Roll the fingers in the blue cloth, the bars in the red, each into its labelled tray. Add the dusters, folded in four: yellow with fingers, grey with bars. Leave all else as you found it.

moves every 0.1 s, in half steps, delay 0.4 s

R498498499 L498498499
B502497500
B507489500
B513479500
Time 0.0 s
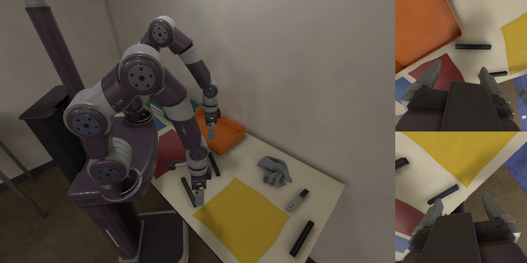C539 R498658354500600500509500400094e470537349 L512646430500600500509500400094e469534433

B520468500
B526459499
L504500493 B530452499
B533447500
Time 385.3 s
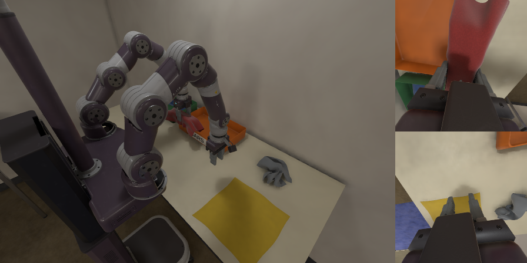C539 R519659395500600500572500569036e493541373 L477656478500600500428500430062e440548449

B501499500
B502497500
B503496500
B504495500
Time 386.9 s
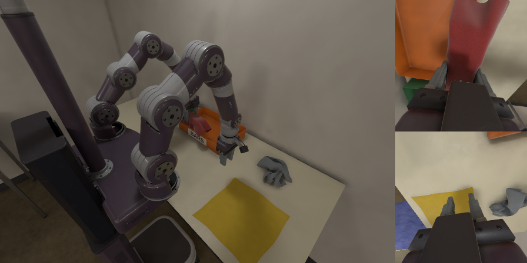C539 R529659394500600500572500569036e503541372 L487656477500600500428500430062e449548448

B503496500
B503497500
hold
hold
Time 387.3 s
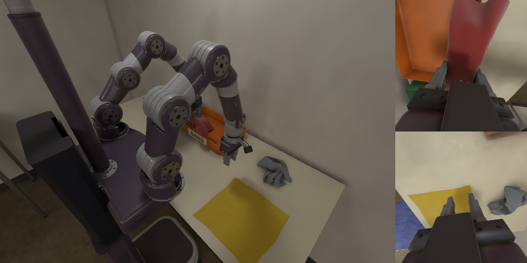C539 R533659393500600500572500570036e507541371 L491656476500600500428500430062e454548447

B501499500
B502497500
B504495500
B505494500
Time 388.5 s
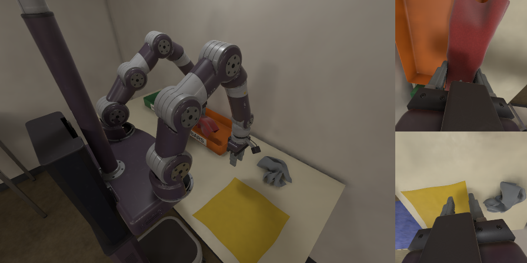C539 R541659393500600500572500570036e514541371 L499656476500600500428500430062e461548446

hold
hold
hold
hold
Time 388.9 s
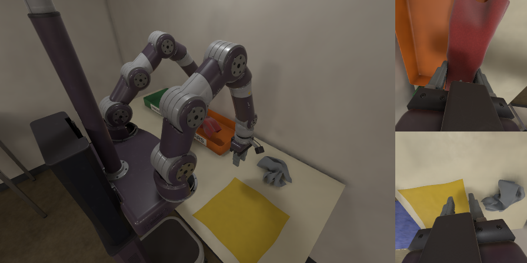C539 R543659392500600500572500570036e517541371 L501656476500600500428500430062e464548446

hold
hold
hold
hold
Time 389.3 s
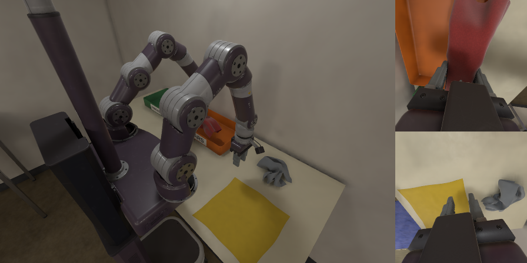C539 R543659392500600500572500570036e517541370 L501656475500600500428500430062e464548446

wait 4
L519498515506500493500
L539498531512500487500
L548500538517500484500
L546502537517502482500
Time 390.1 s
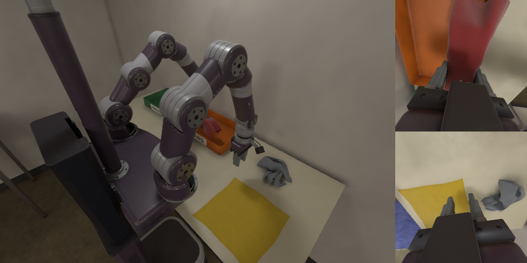C539 R543659392500600500572500570036e517541370 L501656475500600500428500430062e464548446

L544506535517502482500
L541510534517500482500
L543512534517500482500
L544514535520500480500
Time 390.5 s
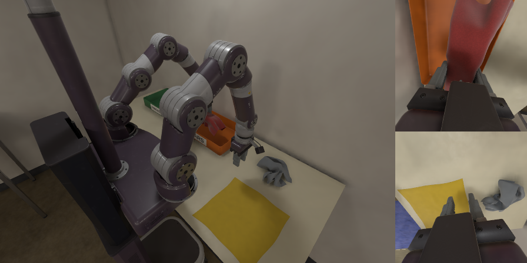C539 R543659392500600500572500570036e517541370 L509657482509599508429512431062e465550447

L544520537520500480500
L540524536520500479500
L532524527520500480500
L523522516517500482500
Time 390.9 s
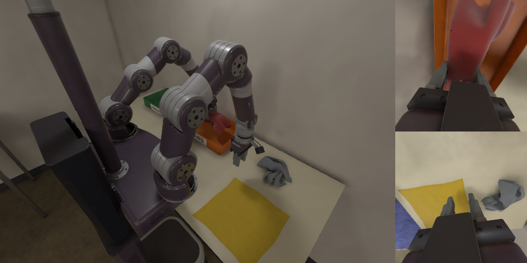C539 R543659392500600500572500570036e517541370 L519661490522595522431531434061e469555449

L515526506512500485500
L502536499509500490500
L498540499506500493500
L498538499506500493500
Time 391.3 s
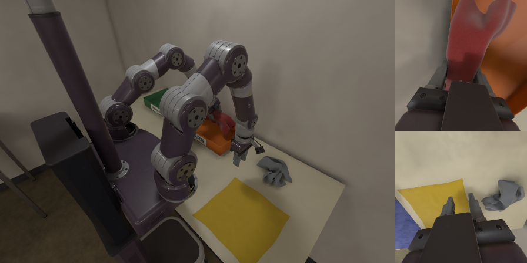C539 R543659392500600500572500570036e517541370 L526666496533588533436547439062e471560450

L496532499
L491522494
L485514488
L478510482499500502500
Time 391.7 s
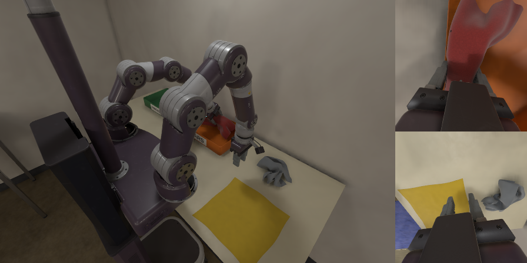C539 R543659392500600500572500570036e517541370 L528674497539584537439554442062e468573447

L475510477
L476508475
L476506475498500501500
L475504477497500503500
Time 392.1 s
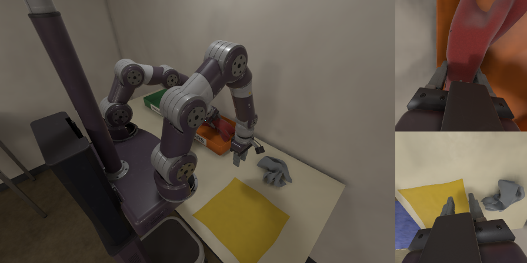C539 R543659392500600500572500570036e517541370 L526679495540583538440556443062e465580445

L475506477495500505500
L473508476495500505500
L475506477495500505500
L475504477497500505500
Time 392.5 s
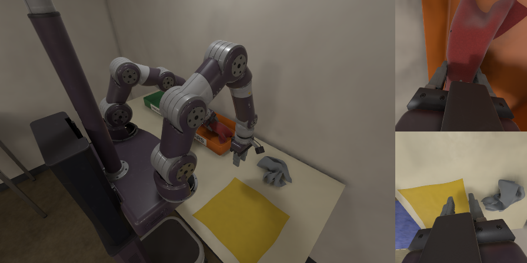C539 R543659392500600500572500570036e517541370 L521681491539584537439554442062e461581442

L480500482497500505500
L483502487495500505500
L490500491495500505500
hold
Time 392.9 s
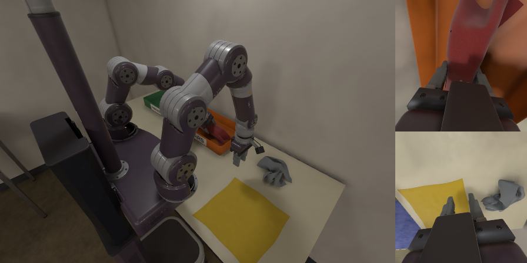C539 R543659392500600500572500570036e517541370 L516683486536587534437550440062e460579440

hold
hold
hold
hold
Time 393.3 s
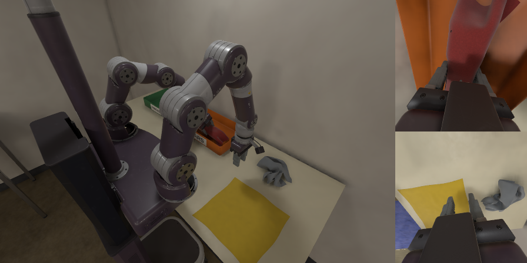C539 R543659392500600500572500570036e517541370 L514684484533589531436546439062e461577441

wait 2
L493500494497500505500
L489504489491500512500
L485506486486500515500
L487506488486500515500
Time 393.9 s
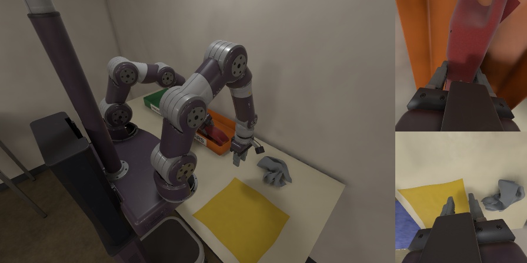C539 R543659392500600500572500570036e517541370 L514684484533589531436546439062e461576441

L488504491488500513500
L489502493491500510500
L488500492491500510500
L484502490489500511500
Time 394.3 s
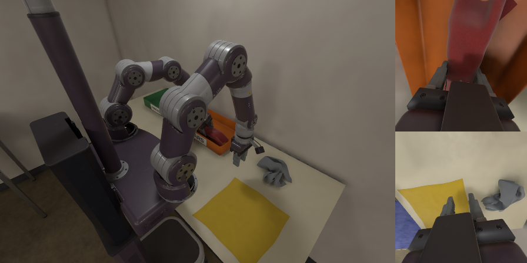C539 R543659392500600500572500569036e517541370 L512686482524594523432534435061e470570448

L483504485484500514500
L488504484484500514500
L490504485486500515500
L490502489486500515500
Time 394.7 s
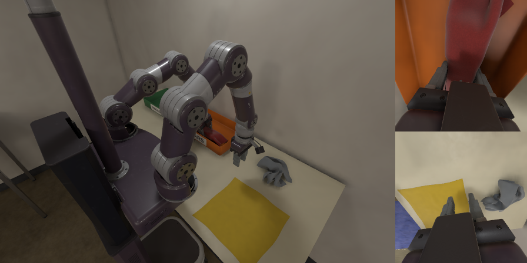C539 R543659392500600500572500570036e517541370 L509687480517597518430524433061e475568452

L490502491486500515500
L493498494489500510500
L497498497
hold
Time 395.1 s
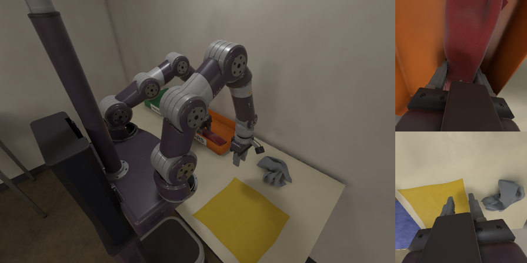C539 R543659392500600500572500570036e517541370 L506689477504600505428506431061e476571453

hold
hold
L498498499500500500514
L499496498500500500508
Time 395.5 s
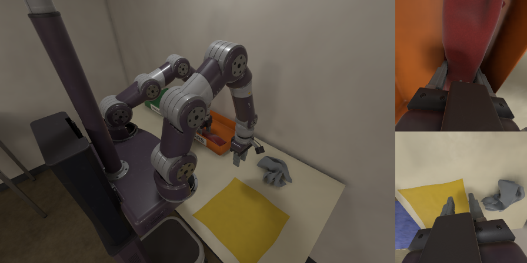C539 R543659392500600500572500570036e517541370 L506689476500600500428500431061e476572454

hold
L499496498
hold
L498498499500500500504
L498498499
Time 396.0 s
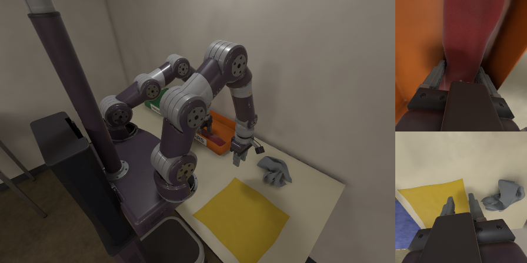C539 R543659392500600500572500570036e517541370 L506689476500600500428500431069e476572454

L500496500
L500488500
L498478499
L498468499
L498458499
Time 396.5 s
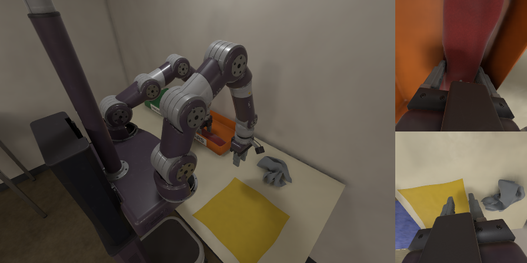C539 R543659392500600500572500570036e517541370 L506688476500600500428500431073e476572454

L498452499500500500503
L496446499500500500497
L494442498
L492438498499500502485
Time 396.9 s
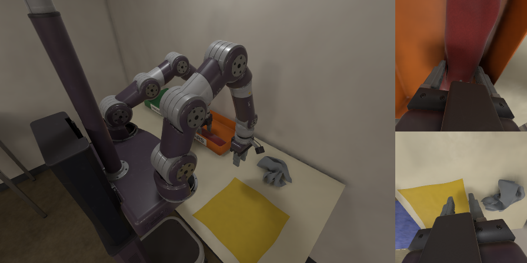C539 R543659392500600500572500570036e517541370 L506683476500600500428500431073e475567453

L481438493
L471438486500500500485
L466446480
L468458481
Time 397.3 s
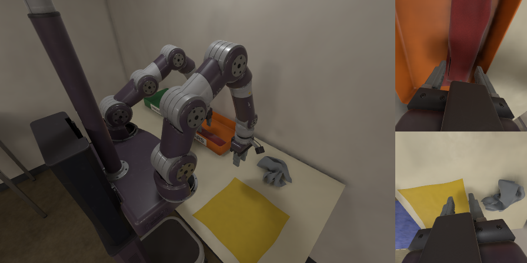C539 R543659392500600500572500570036e517541370 L506674476500600500428501431070e472560451

L478478488498500501500
hold
L498500499
hold
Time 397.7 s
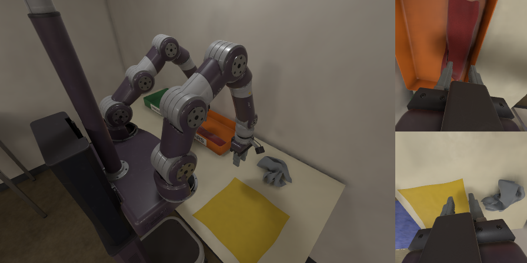C539 R543659392500600500572500570036e517541370 L500660473501600501428501431040e464548446

hold
hold
hold
hold
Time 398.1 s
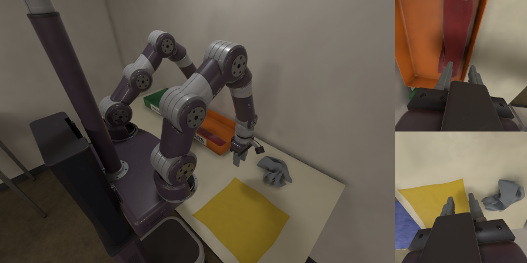C539 R543659392500600500572500570036e517541370 L499659473500600500428500431040e464547446

B497495500
B491486500
B484475500
B478466500
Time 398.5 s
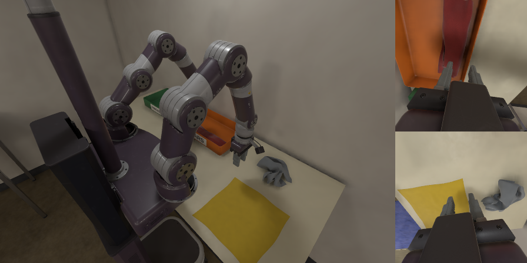C539 R543659392500600500572500570036e517541370 L498659473500600500428500431040e464547446

B473457500
B469450500
B466445500
B464443500
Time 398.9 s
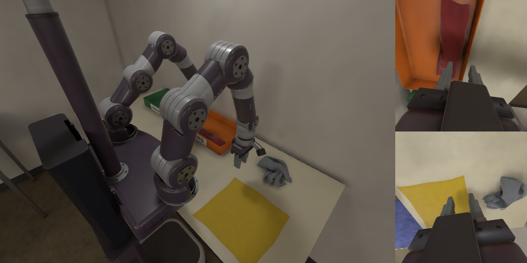C539 R544659387500600499572500570036e518541364 L499659468500600499428499431040e465547440

B464443500
B466445499
B468448499
B471454500
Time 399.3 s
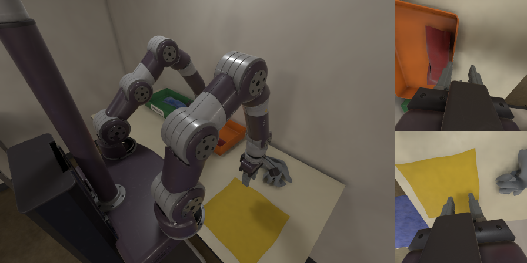C539 R549659363500600500572500569036e523541341 L504659444500600499428500431040e470547417

B475460500
B480469500
B486479500
B493490500
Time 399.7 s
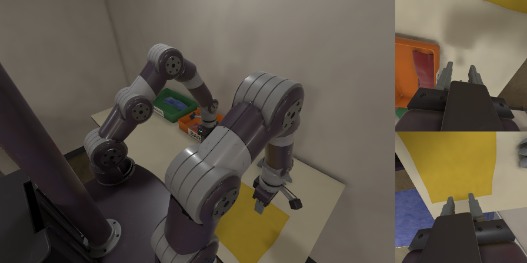C539 R555659336500600500572500569036e529541314 L510659416500600500428500431040e476547390

hold
hold
hold
hold
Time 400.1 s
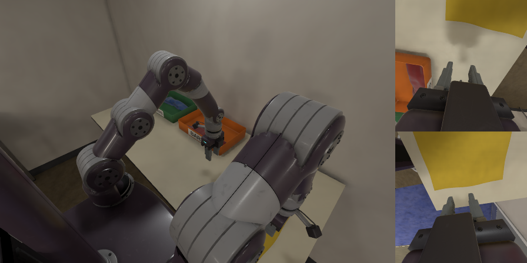C539 R558659320500600500572500569036e532541299 L514659400500600500428500431040e479547374

hold
hold
hold
hold
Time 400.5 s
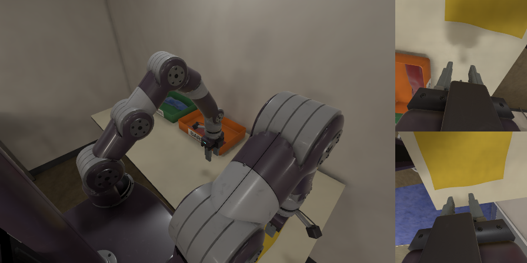C539 R558659320500600500572500569036e532541298 L514659401500600499428499431040e479547373

hold
hold
hold
hold
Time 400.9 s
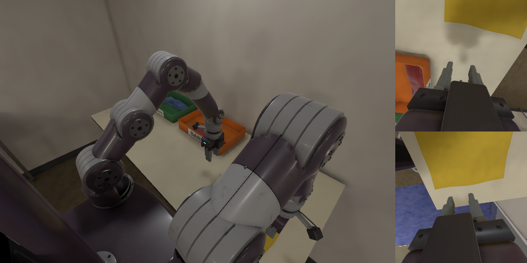C539 R558659319500600500572500569036e532541298 L514659400500600500428500431040e479547373

hold
R507500512500486500505 L495500474500486500500
R518504526500472500504 L494502447500470500505
R520506532500464500500 L493506434500464500500
R518508532500464500500 L492508436500464500500
R516506533502464499500 L491508440500464500500
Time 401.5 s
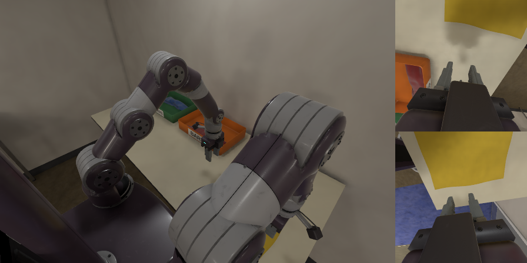C539 R558659320500600500572500569036e532541298 L514659400500600500428500431040e479547373

R514506533502464499503 L493508440500464500500
R513506535501464498500 L495508441500466500500
R512508534500466500500 L495510441498466499500
R509508536500466500500 L497510441498464499500
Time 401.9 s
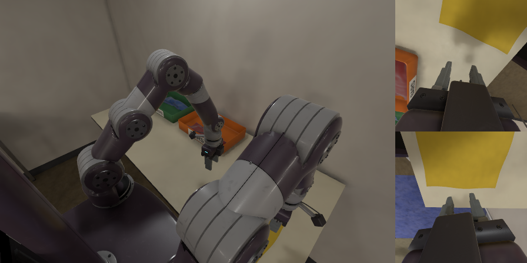C539 R562661326499600499554501584040e534544302 L512660388500600500446500416045e480544367

R507508535502464499503 L499510444500464500500
R507510535502464499500 L499510444500464500500
R506512533502466501500 L502510445498464499500
R505512536500466500500 L503510443498464499500
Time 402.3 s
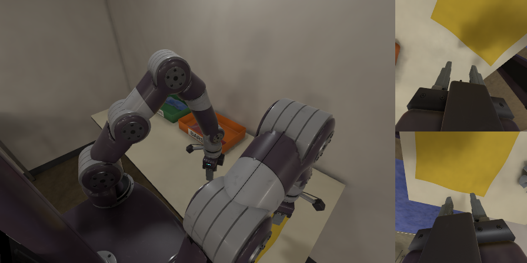C539 R565663334500600500528501596043e537549307 L512663374500600500472500404045e483543360

R502510538501464498500 L503512441498466499504
R499512541501464498500 L504512439500466500500
R496512545502464501500 L504514439500464500500
R496514546502466501500 L504514439498464499500
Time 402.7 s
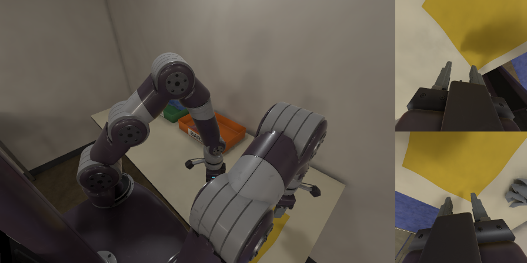C539 R567665341499600500502500600046e538553312 L512665363500600500499500400045e486544353

R496516546502466499505 L506516439498464499500
R493518548501464498500 L508518440498464499500
R492520545500464500497 L507520442498464499503
R491522541502464501500 L508520446499466498500
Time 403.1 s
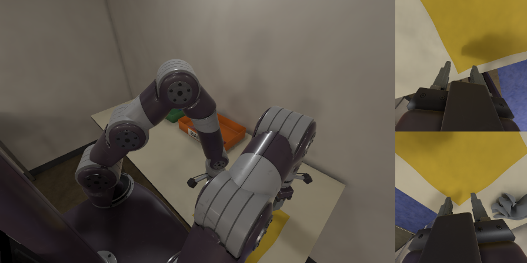C539 R567668349500600500479500598046e538557316 L513668352500600501521501402049e489545346

R491520535502466501500 L510520455501468498495
R494510521502480499500 L507512473500478500500
hold
hold
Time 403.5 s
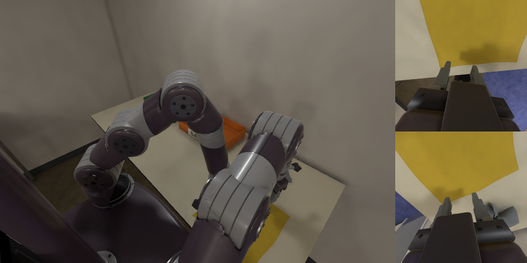C539 R566672359500600499454501589051e538563322 L515672339499600500546501411052e492548338

R496498499500500500500
R497506505500490500500 L500506492499492498500
R494516513500478500500 L505518481500478500504
R492528514500478500500 L509530475500476500500
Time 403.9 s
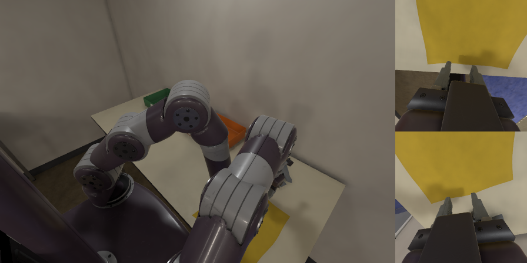C539 R566675364500600500441500581048e537567325 L517675333499600501560501420047e494551334

R492538514500488500500 L508540477500488500497
R494542509 L507542483
R495536505 L508536488
R495524503 L504524493
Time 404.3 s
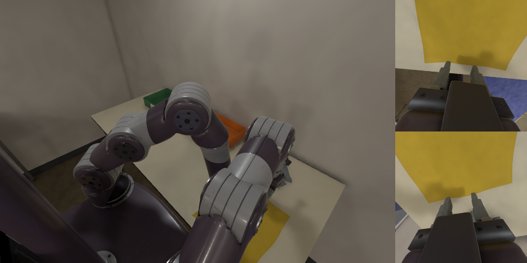C539 R565677365500600500435500576048e537569326 L517677332500600500565500424051e495553332

L499510496
hold
hold
hold
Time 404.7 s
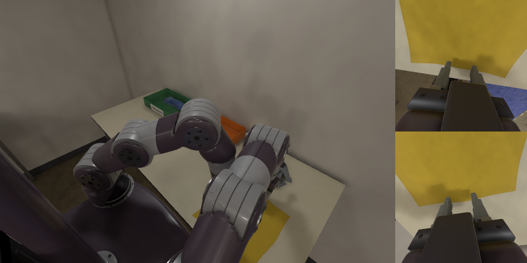C539 R564685368499600500431500572048e538576329 L519685328499600500569501428048e500561329

hold
hold
hold
L498498499
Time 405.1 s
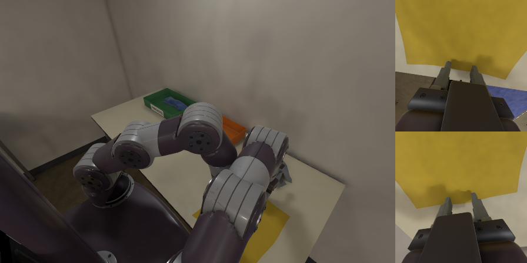C539 R564686368500600500431500572048e538577329 L520686327500600500569500428048e501562329

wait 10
R496498501 L498498501
R493498504 L493498504 B500497500
R490498508 L490498508 B500494500
R490498508 L490500508 B500493500
B500495500
hold
hold
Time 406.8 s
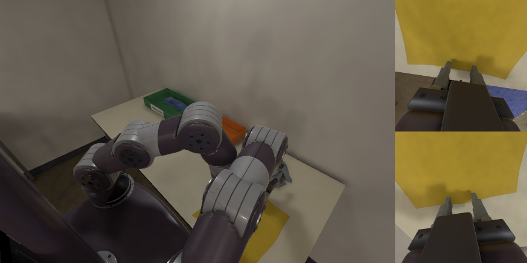C539 R564686368500600500431500572048e538577329 L519686328500600500569500428048e501562329

hold
hold
hold
hold
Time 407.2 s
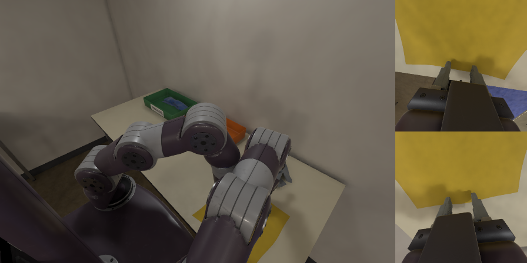C539 R564686367500600500431500572048e538577328 L520687327500600500569500428048e502562328

hold
hold
hold
hold
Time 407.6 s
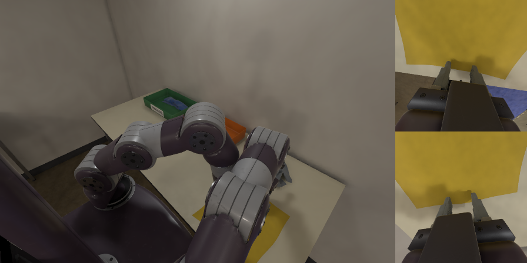C539 R564686368500600500431500572048e538577328 L520687327500600500569500428048e502562328

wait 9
Le498500501
Le498500501
Le500500500
hold
hold
Le500502500
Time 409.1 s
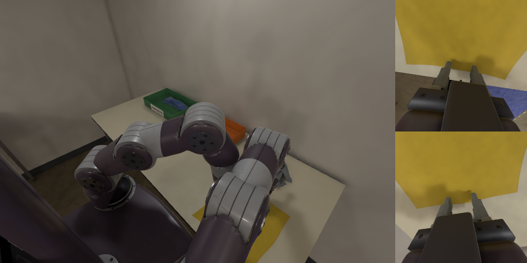C539 R564686368500600500431500572048e538578328 L520687327500600500569500428048e502562328

Le499500502
Le500500500
Le500500500
Le500500500
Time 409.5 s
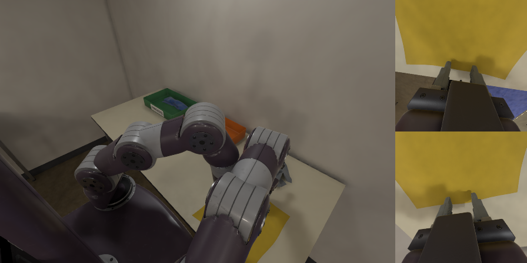C539 R564686368500600500431500572048e538578328 L520687327500600500569500428048e502562328

Le500500500 B500495500
Le500500500 B501483500
Le500500500 B502472499
Le500500500 B502470499
Le500500500 B501480499
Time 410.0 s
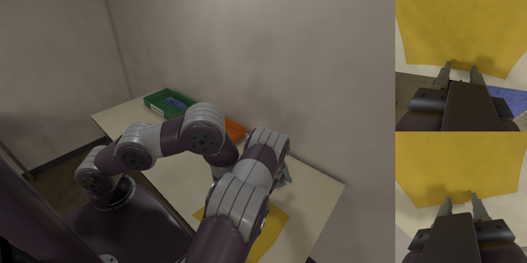C539 R564686368500600500431500572048e538578328 L520687327500600500569500428048e502562328

hold
hold
hold
hold
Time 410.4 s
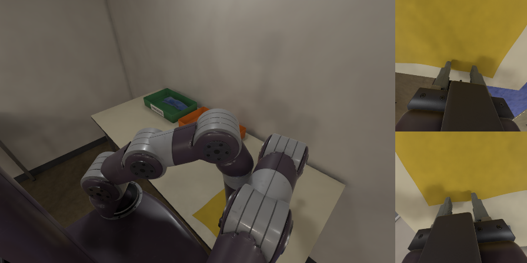C539 R574687359499600500431499573048e547578320 L529687318499600501569501428048e510562321

hold
hold
hold
hold
